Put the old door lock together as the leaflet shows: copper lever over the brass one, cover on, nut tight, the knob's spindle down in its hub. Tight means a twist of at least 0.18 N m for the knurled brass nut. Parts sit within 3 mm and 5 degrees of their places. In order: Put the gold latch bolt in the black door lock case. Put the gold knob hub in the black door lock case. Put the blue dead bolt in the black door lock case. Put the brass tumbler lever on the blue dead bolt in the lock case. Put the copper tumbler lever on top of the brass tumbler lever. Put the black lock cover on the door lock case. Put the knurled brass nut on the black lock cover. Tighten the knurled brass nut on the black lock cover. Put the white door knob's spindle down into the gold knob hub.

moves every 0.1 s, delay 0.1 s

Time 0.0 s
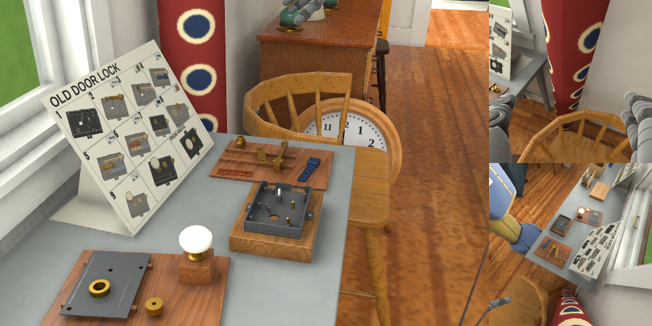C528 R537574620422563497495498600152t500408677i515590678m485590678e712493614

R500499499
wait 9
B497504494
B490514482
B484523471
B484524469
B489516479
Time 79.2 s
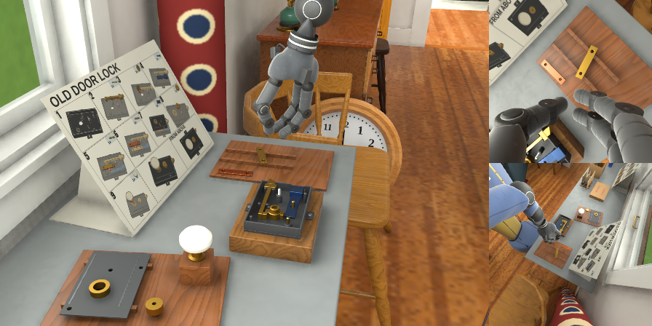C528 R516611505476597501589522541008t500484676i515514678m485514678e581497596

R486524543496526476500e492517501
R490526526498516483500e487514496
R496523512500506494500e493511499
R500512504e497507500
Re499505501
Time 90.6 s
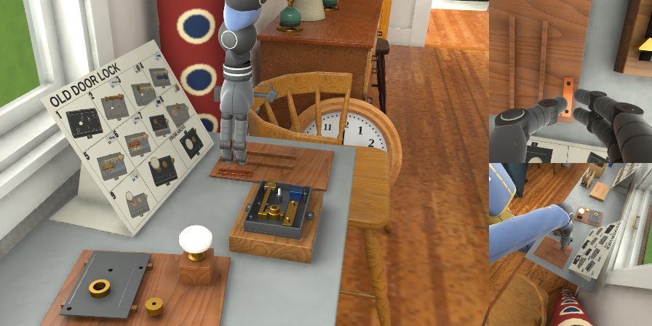C528 R496627502499600500482500402008t500484677i515514678m485515678e562508582

R501512500
R501512499
R502510499
R501507499
R501504499
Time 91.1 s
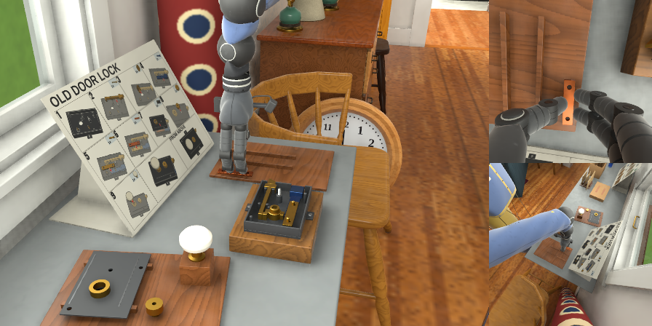C528 R496633502500600501480501402008t500484677i515514678m485515678e560511582

R501502499
hold
R501499499
Rt500505500i500495500m500495500
hold
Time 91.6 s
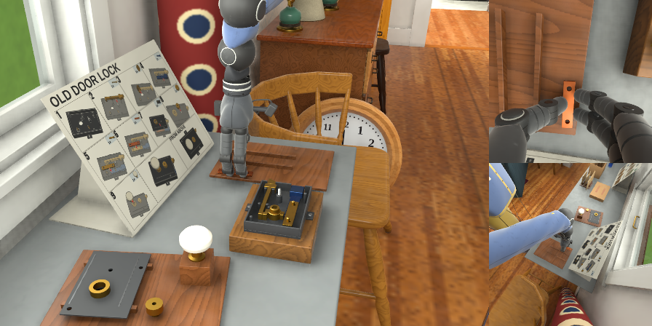C528 R496635502500600501480501402008t500484677i515514678m485515678e560512582

Rt500505500i500495500m500495500
Rt500505500i500495500m500495500
Rt500503499i500497499m500498499
Rt500506497i500494497m500496498
Rt500506497m500495498
Ri500494498
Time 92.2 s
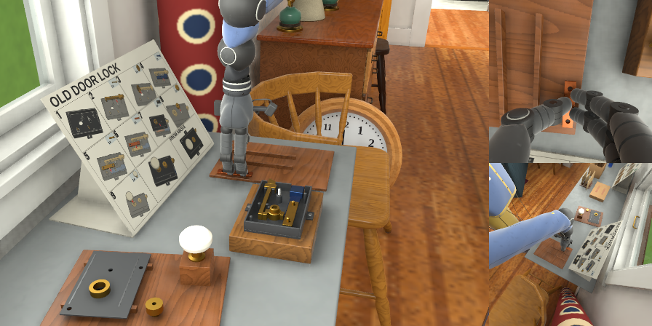C528 R496635502500600501480501402000t500490676i515509678m485509678e560512582

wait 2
R501499500
R501497500
R501494499
R501489499
R501486499e502493500
R501485499
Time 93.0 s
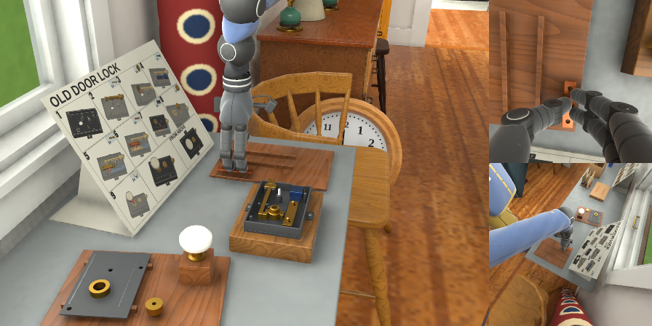C528 R496632502500600501480501402000t500490677i515509678m485509678e560511582

R501485499
R501488499
R501491499
hold
hold
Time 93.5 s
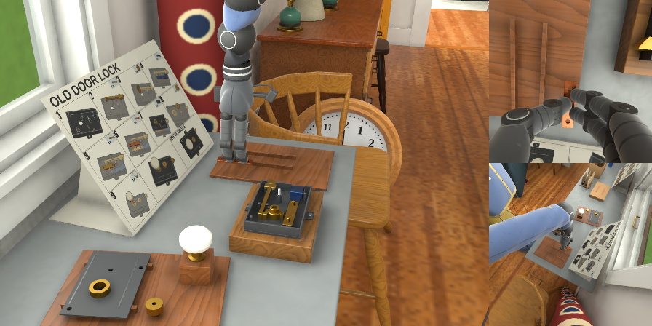C528 R496626502500600501480501402000t500490677i515509678m485509678e562508582

hold
R502488497500499500500
R504478493500495503500
R510471483501486514500e515485510
R518469473503477524500
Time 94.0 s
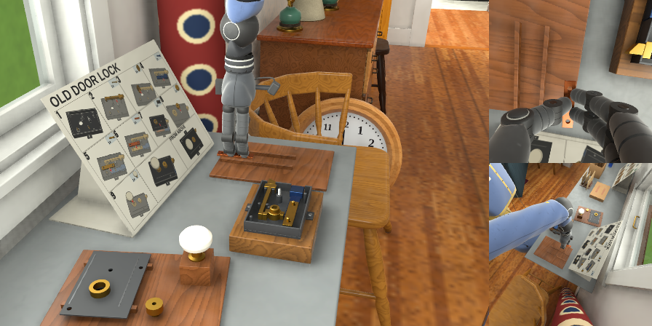C528 R497621500496600501486500401000t500490677i515509678m485509678e563506583

R524471461505467522500
R526477451507460513500e497484490
R526486445509455506500e487483477
R527492443510453502500e482484470
R528498445510454498500e478488465
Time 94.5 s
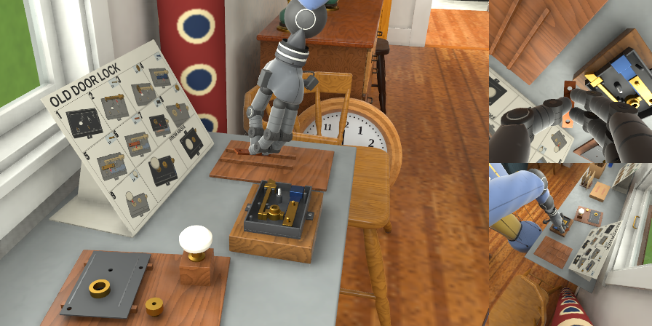C528 R509610476469595497552514416000t500490677i515509678m485509678e564495579

R528503446510456494500e474491460
R522509454509464484500e471497454
R516514460509471476500e467502446
R511517471506481480500e474506459
R507518483502490491500
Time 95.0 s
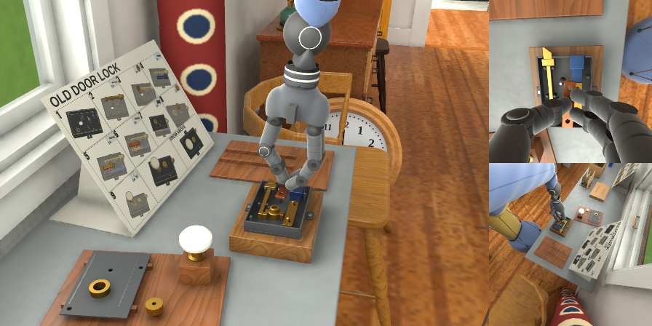C528 R521616450499600500596501473000t500490677i515509678m485509678e546490549

R505513494
R503504498
R501499499500500500500
hold
hold
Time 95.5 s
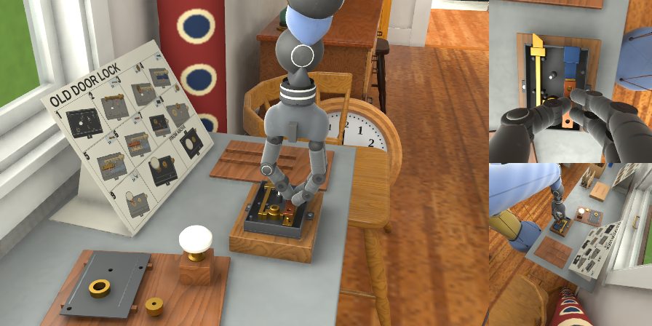C528 R522619449501600500597499477000t500490677i515509678m485509678e544492547

R501501500500501500500
R501504500
R501505500
R501505498
R501505498
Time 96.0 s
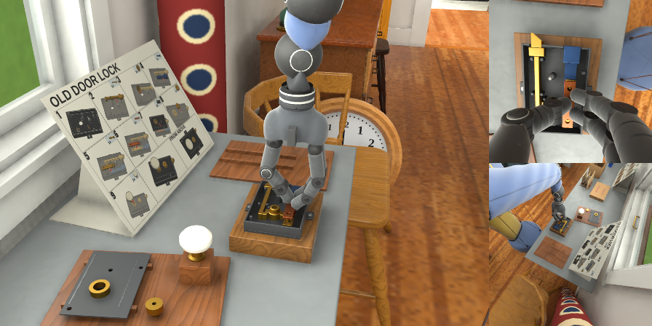C528 R522622449501600500597499476000t500490677i515509678m485509678e544494547

R501505499
hold
hold
hold
R501499499i500495498m500496498
Rt500502499i500498499m500499499
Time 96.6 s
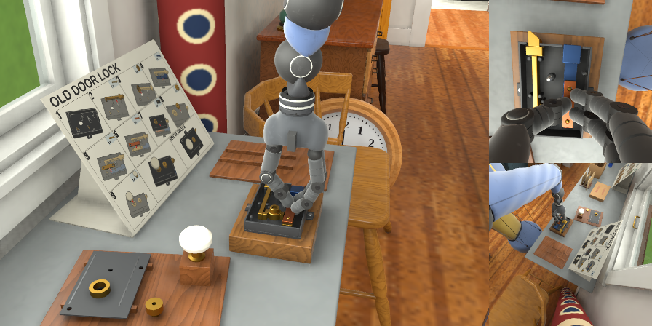C528 R522623449501600500597499476000t500490677i515509678m485509678e543495547

Rt500497499i500503499m500503499
Rt500495500i500505500m500504500
Rt500495500i500505500m500505500
Rm500503501
R501494499i500501500
R501484499
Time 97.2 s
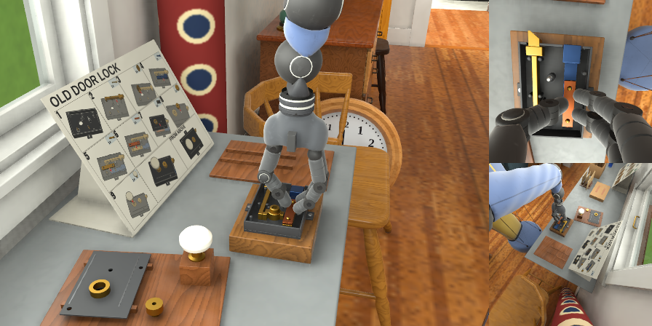C528 R522623449501600500597499476006t500485676i515513678m485513678e543495547

R497474497499503503500t500493500i500507500m500507500
R487468492497509509500t500484500i500515500m500515500e510484507
R476469486493515517500t500478500i500523500m500522500e511487510
R465474480487521526500t500474500i500526500m500526500e509498516
R456480476483526527500t500474500i500527500m500527500e502508511
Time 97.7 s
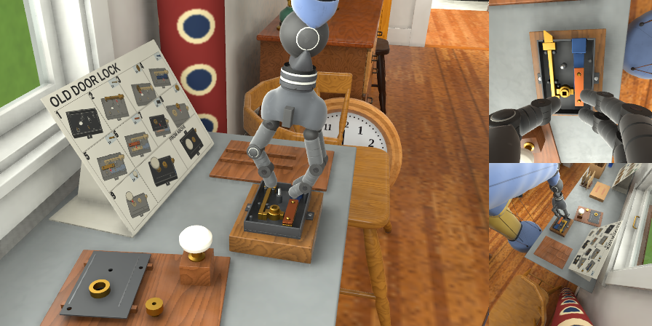C528 R514610444482598494590514460042t500467676i515531678m485531679e548489551

R447485472484529515500t500473500i500527500m500528500e492511495
R439489467484530504500t500474500i500528500m500528500e485513481
R437495466485531498500t500473500i500528500m500527499
R437499467485531498500t500473500i500527499m500527499
R438505469485530498500t500480500i500515500m500515500e479527472
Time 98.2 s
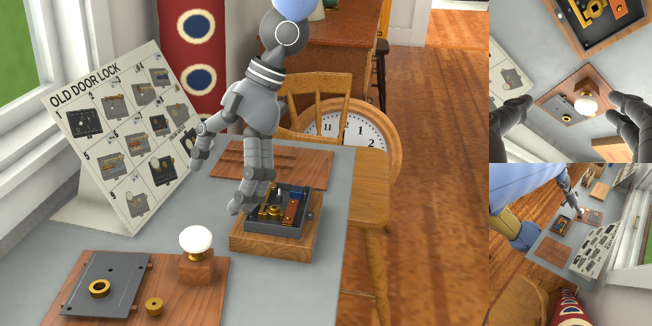C528 R486604430461591486556512418118t500429677i515570679m485570679e542493543

R442508472487527496500t500492500i500511499m500511499e480524467
R454510476494521490500t500495500i500506500m500505500
R467510481501515484500
R473510484503512481500t500498499i500501500
R474511486503512482500
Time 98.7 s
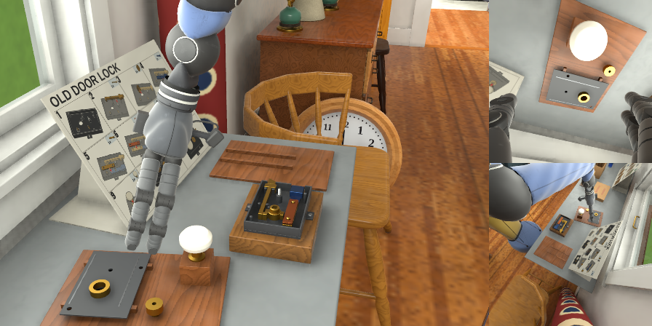C528 R459609417470595489515494401152t500408677i515591678m485590678e532503521

R475518487504511485500
R477523488504510488500
R479525488504509489500
R484525491503506493500e496522441
R492525493502503498500e499514465
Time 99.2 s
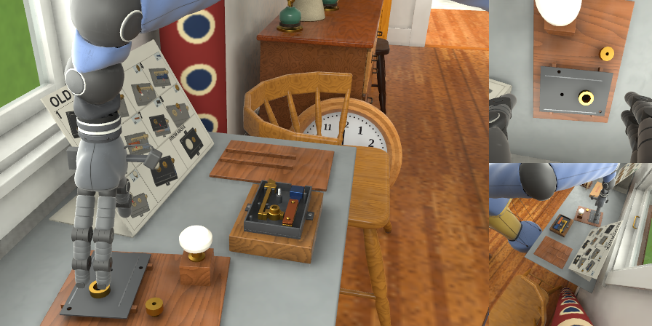C528 R445621410500600498493498400152t500408676i515590678m485590678e525516483

R498517498e500506485
R501507500e499505493
hold
hold
hold
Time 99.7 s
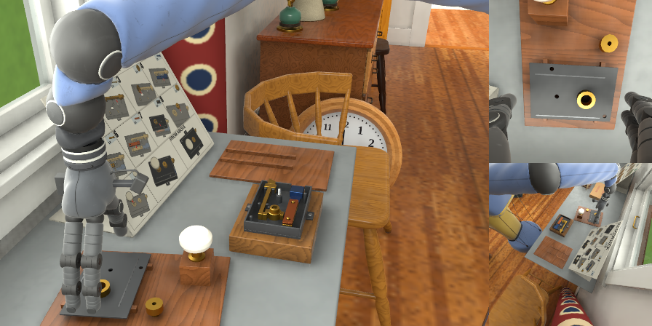C528 R443627409500600500491500400152t500408676i515590678m485590678e525517480

R501499499
R502500499
R503506497
R504513496499499501500
R504515496
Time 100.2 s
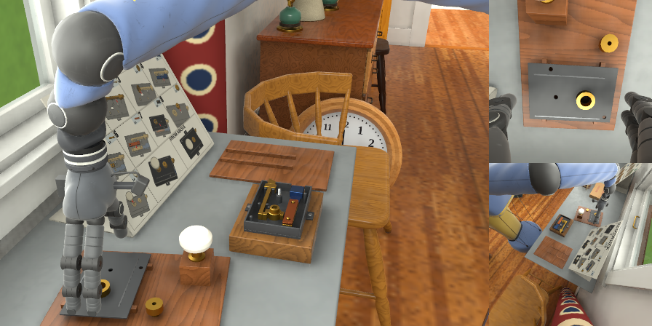C528 R443628408500600500491500400152t500408676i515590678m485590678e525518480

R502512499
R501509499
R501507499
R502505499
R502502499
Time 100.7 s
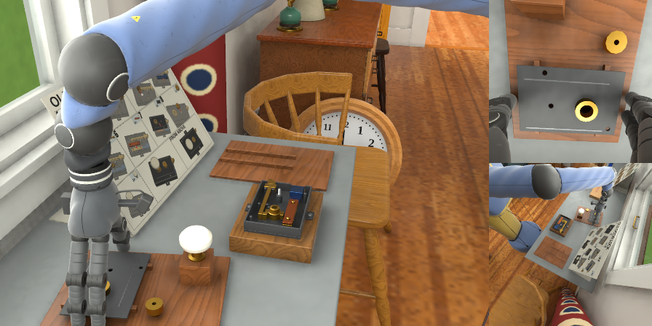C528 R444635408499600499492499400152t500408676i515590678m485590678e524522481

hold
R501500500
Rt500506501i500495500m500495500
hold
R501500499t500506501i500495500
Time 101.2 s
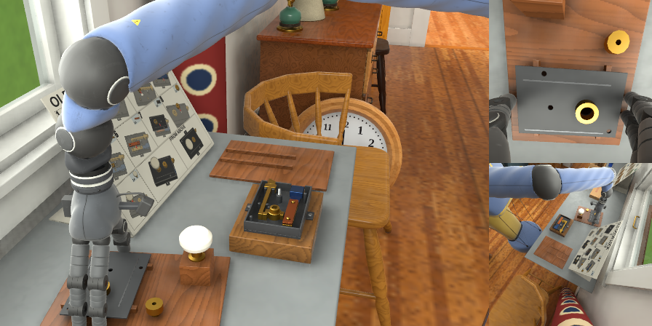C528 R444636408499600499492499400152t500409676i515587678m485587679e524522481

Rt500506501i500496500m500496500
Ri500500499m500496500
Rt500505501i500501500m500501500
Rt500506503i500495502m500497502
Rt500515505i500487504m500489504
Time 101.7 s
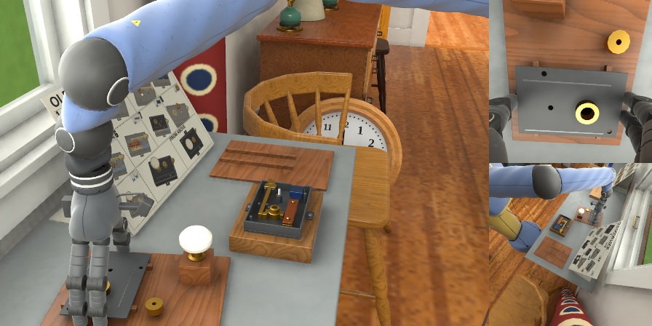C528 R444636408499600499492499400151t500413676i515586678m485586678e524522480

Rt500524506i500480505m500480505
Rt500525505i500481504m500481504
R501500499
R501498499
R501496499
R501491499
R501487499
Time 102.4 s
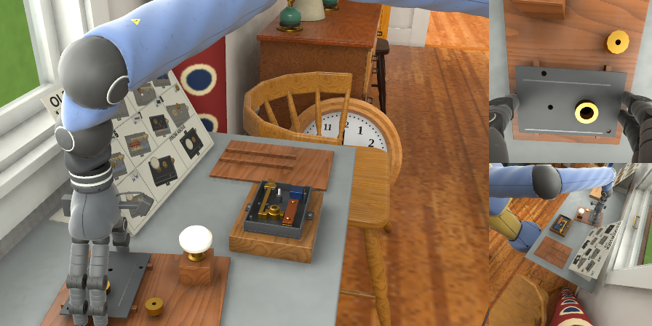C528 R444635408499600499492499400146t500414677i515583679m485583679e524522481

R502484499
R502482499
R501484499
R501488500
R501493500
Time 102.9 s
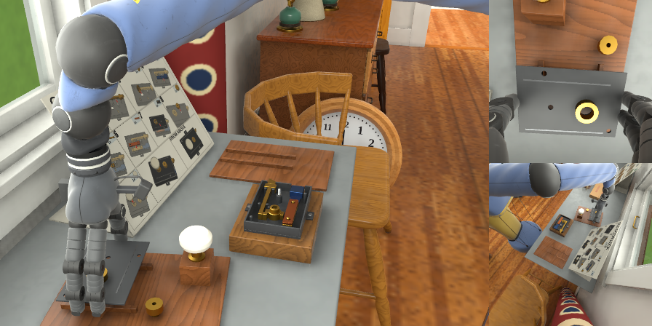C528 R444628408499600499492498400146t500414677i515583679m485583679e525518482

hold
hold
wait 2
R502498499
hold
hold
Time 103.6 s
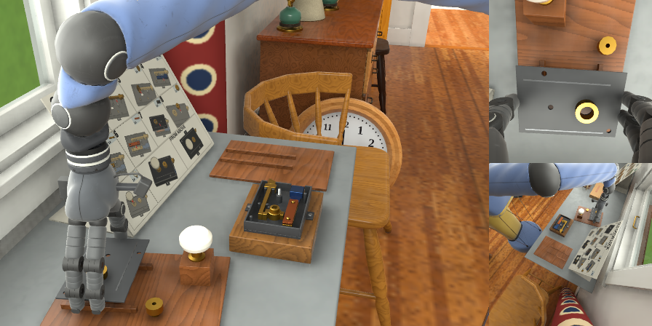C528 R444628408499600499492499400146t500414677i515583679m485583679e525518482

R502496500
R503488501e501495496
R504479502500500501500e504483502
R510473505498501506500e504477528
R517471508496501511500e505477553
R520471511494501514500e507481562
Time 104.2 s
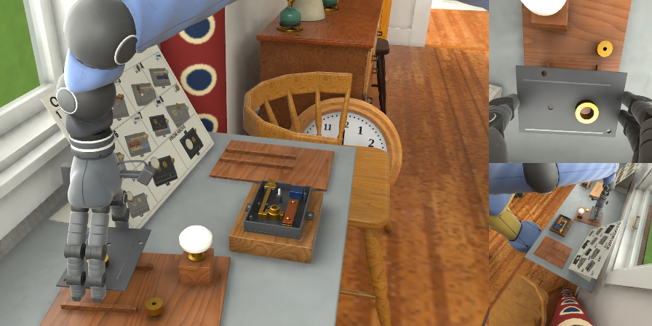C528 R447620410493600497492497400146t500414677i515583679m485583679e527507495

R523474512493501516500e510484564
R527478515493502518500
R530481516492502519500
R534482518493502515500
R544482525496503507500e517491549
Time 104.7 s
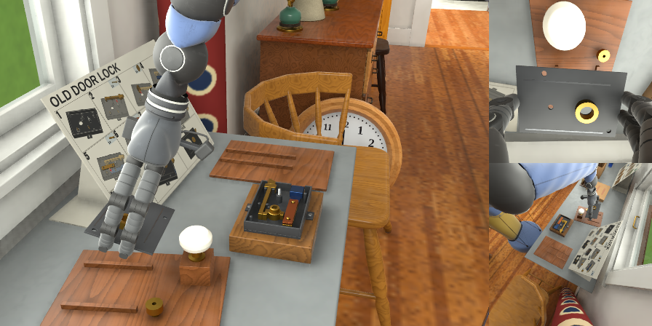C528 R458609416464592487492483402146t500414677i515583679m485583679e533501523

R551484529499503501500e518488541
R555488532500503498500e518490538
R556495533500503497500e517495535
R555499533500503497500e518495535
R554505533502503492500e515497527
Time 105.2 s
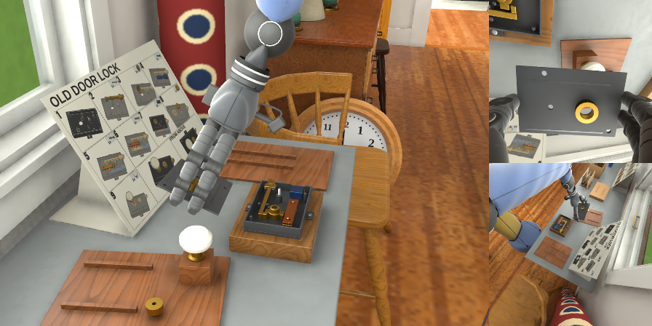C528 R484603432457589485488478403146t500414677i515583679m485583679e543495546

R551509532506503480500e510491510
R547516528509503471500e502492498
R541523524509503471500e495504493
R533528520507502477500e492514496
R520527513504501487500e492517497
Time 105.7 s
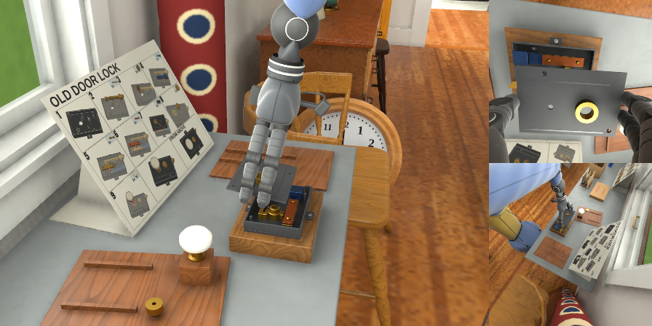C528 R511611449487599496478493403146t500414677i515583679m485583679e547492552

R510520506e493515497
R504509501501500498500e496508499
Re498504499
hold
hold
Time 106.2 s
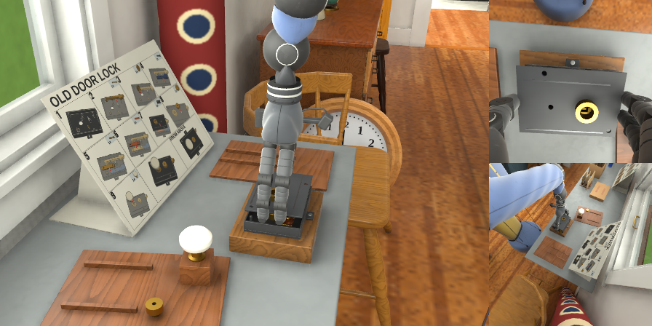C528 R517620453499600499476499403146t500414677i515583679m485583679e545497552

hold
R501500499
R501502499500501499500
R500504499
R500504499500500500500
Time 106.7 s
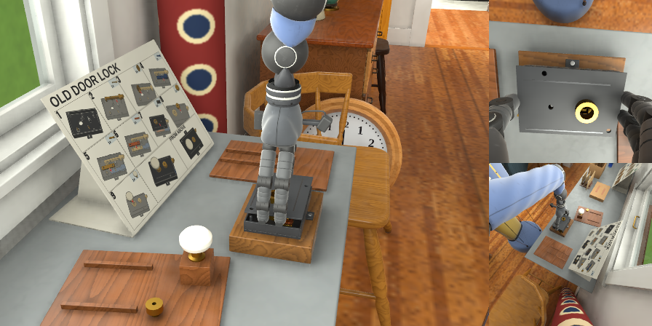C528 R516621452500600499475499403146t500414677i515583679m485583679e544498552

R501504499
R501503499
R501502499
R501502499
R501502499
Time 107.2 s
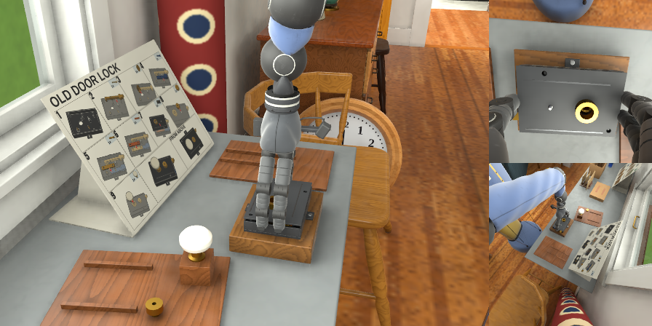C528 R516625452500600499476499403146t500414677i515583679m485583679e543501551

R501501499
R501500499
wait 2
R501500499t500512503i500492502m500491502
Rt500501500i500499500m500499500
Rt500499500i500501500m500501500
Rt500498500i500503500m500503500
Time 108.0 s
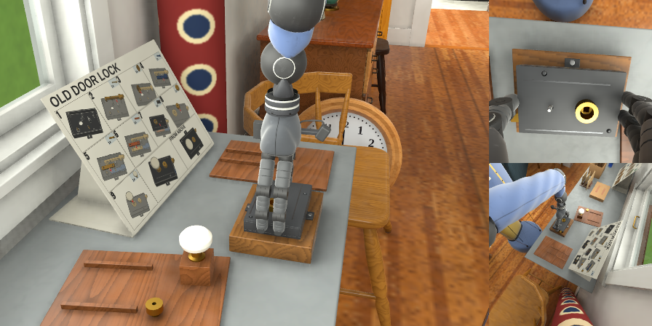C528 R516625452500600499476499403149t500413677i515584678m485584679e543501551

Rt500497501i500504501m500503501
Rt500497501
Rt500497500
Rt500499500i500501500m500501500
R501493499500499500500m500502499e502495500
R500482498500498500500i500501499m500502499e505488500
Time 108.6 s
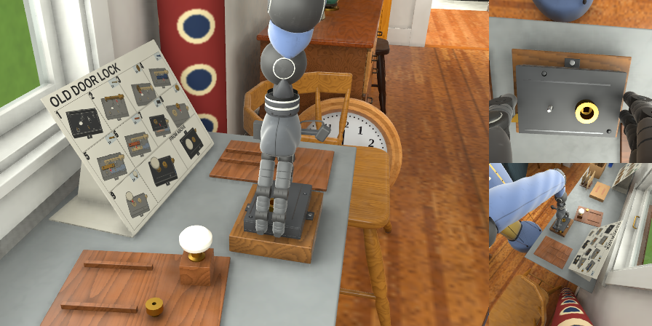C528 R516625452500600499476499403152t500408677i515589679m485588679e543500551

R496472493499490506500t500509500i500493499m500494499
R490467485498476515500t500512499i500489499m500490499
R486469478499465523500t500510499i500490499m500490499e510478503
R483475475501461530500t500508499i500489499m500490499e508484503
R481481473504459528500t500507500i500488500m500489500e504491501
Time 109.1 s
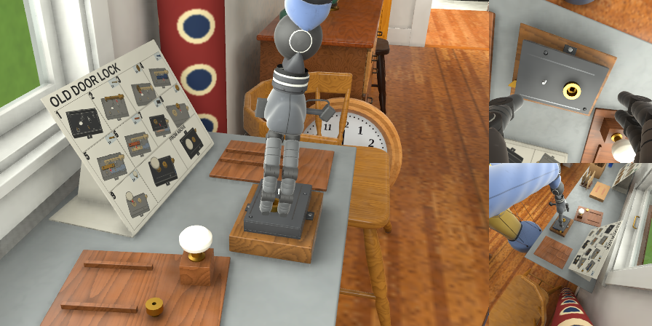C528 R510611445477597493516497401135t500420677i515577678m485578678e548489551

R479485473509458518500t500507500i500488500m500488500e499494493
R477487472513458511500t500507500i500487500m500488500e496493484
R476489471515458509500t500507500i500488500m500488500e494493479
R477491471516458508500t500507500i500487500m500488500e493493477
R477493471516458508500t500508500i500487500m500488500e493493475
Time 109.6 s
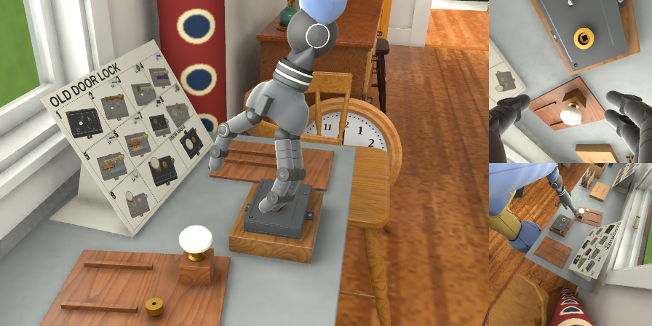C528 R499605432461591485575522437108t500430677i515560678m485561678e546485544

R477495471516459508500t500509500i500488500m500488500e493494474
R477497471516459509500t500510500i500488500m500488500e493495472
R476499470517458509500t500510500i500488500m500488500e493495470
R475501470517457509500t500510500i500488500m500488500e493496467
R475504470517458505500t500509500i500488500m500488500e493497463
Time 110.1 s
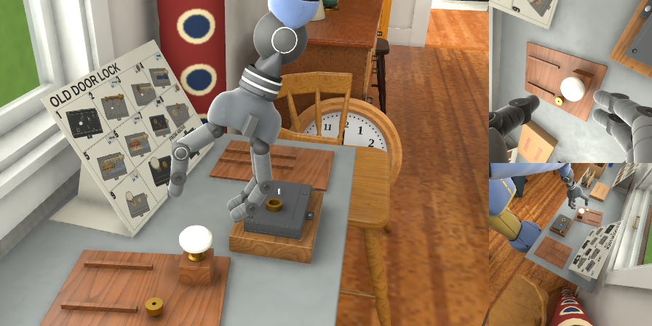C528 R486603416461590483589542518076t500444677i515542678m485543678e543480527

R475506471518460501500t500512500i500488500m500488500e492497456
R477509473517463495500t500512500i500495500m500489500e491501449
R480511477516469487500t500512500i500495500m500495500e489509443
R482512480515473482500t500512500i500497500m500496500e483527439
R482521479513474484500t500513500i500497500e479543439
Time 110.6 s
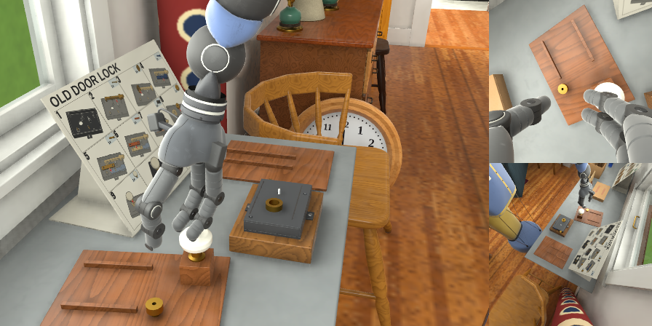C528 R472609401482598491550517585042t500463677i515527678m485527678e536482495

R482536477509474487500t500503499i500497499m500495499e483545435
R487539482505482492500t500508497i500491498m500491498e490536447
R494530490503492498500t500503499i500499500m500498500e494526473
R500518498501498501500t500509498i500496499m500497499e495517491
Rt500500501i500504501m500505501
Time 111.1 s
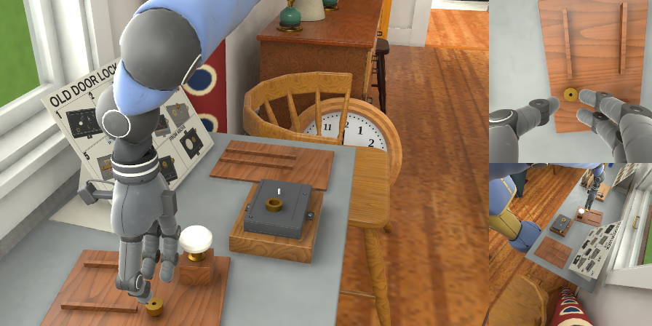C528 R465624393501600500522499597024t500474675i515521677m485520677e531497474

R501500500t500498502
Rt500497502
hold
hold
R501505499
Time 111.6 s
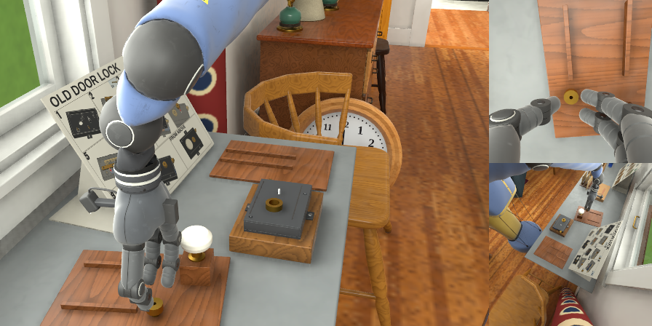C528 R465626393500600500522500598028t500474677i515524678m485525678e531498474

R501510498
R501513498500501500500
R501512499
R501511499
R501508499
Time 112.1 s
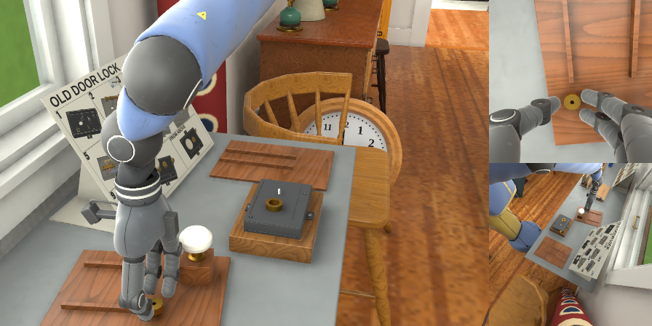C528 R465632393501600500523500597029t500474677i515524678m485525678e530502473

R501505499
R501502500
hold
R501499499
R501499499t500505500i500497500m500496500
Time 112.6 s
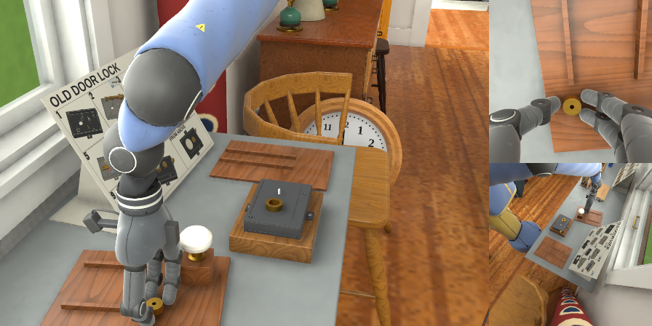C528 R465635393500600500523500597029t500474677i515524678m485525678e529504473

Ri500496500
Rt500505500m500495500
Rt500505500i500496500m500495500
Rt500505500i500496500m500496500
Rt500500499i500496500m500501500
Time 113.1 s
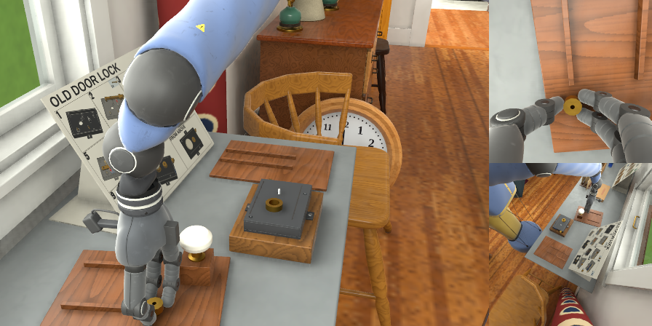C528 R465635393500600500523500597018t500480677i515520678m485520678e529504473

Rt500506498i500497499m500496499
Rt500516493i500490496m500488495
Rt500521491i500486494m500484494
R501497499
R501494499
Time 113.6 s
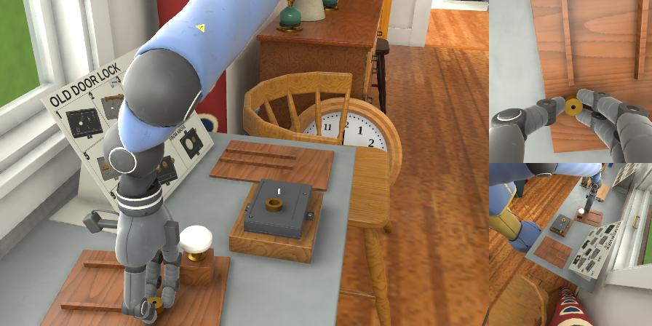C528 R465635393500600500523500597014t500482676i515519677m485519678e529504473

R501490499
R501488499
R501486499
R501486499
R501487500
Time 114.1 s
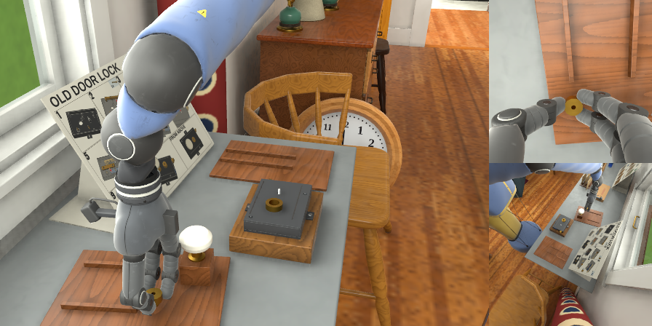C528 R465629393500600500523500597014t500482676i515518677m485519678e530500474

R501489500
R501493499
hold
hold
hold
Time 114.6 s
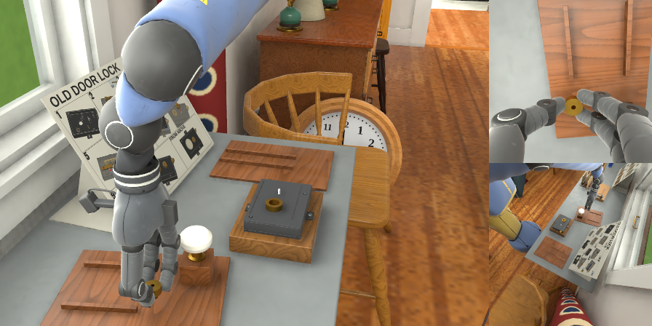C528 R465626393500600500523500597014t500482676i515518677m485519678e531499474

R503488501500499501500
R505478504499497502500
R510469511497493509500t500519492i500485494m500483494
R516467517494488516500
R521467523493485520500t500522490i500483493m500481493
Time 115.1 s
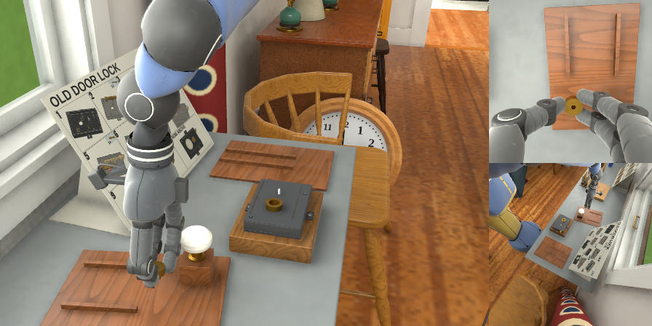C528 R467617396491600497515504599014t500482676i515518677m485519678e533492482

R525473527494483523500t500524489i500481492m500480492
R528477530496480524500t500525488i500480492m500479491e522469563
R533478535502476518500
R538479542510472510500
R540484548515470506500e521486549
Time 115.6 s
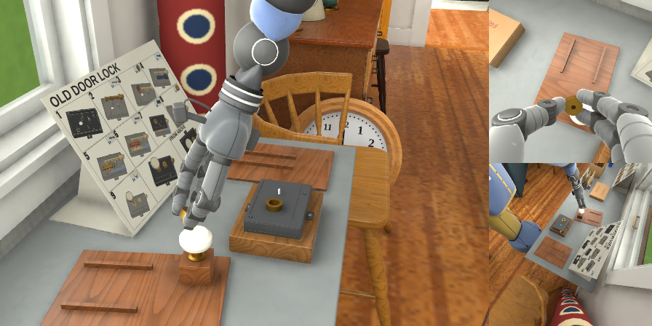C528 R484603416459590483468503595013t500483676i515518677m485518678e547469519

R540488549517470504500e519493549
R541494552517469504500e523489543
R541498549517470502500e525487537
R539503547518470492500e514505539
R534508545519472480500e504512527
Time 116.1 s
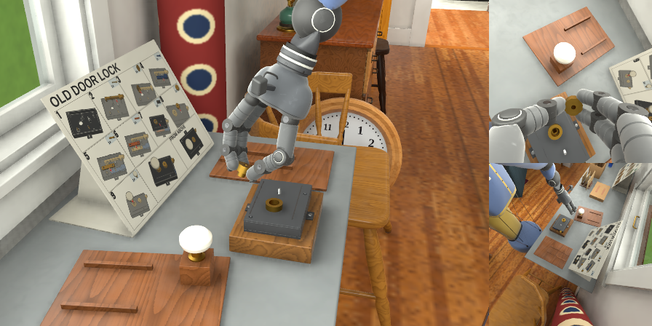C528 R504600440461591487426478564013t500483676i515518677m485518678e558463539

R528517540516476474500e497510510
R526525534512479474500
R518526523507487482500
R510524513504495492500
R505515504
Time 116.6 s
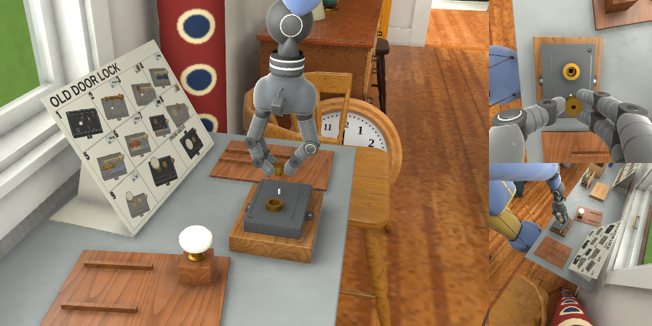C528 R517611459499600499405499530013t500483676i515518677m485518678e557469547

R503505500501500499500
R501499499
hold
hold
hold
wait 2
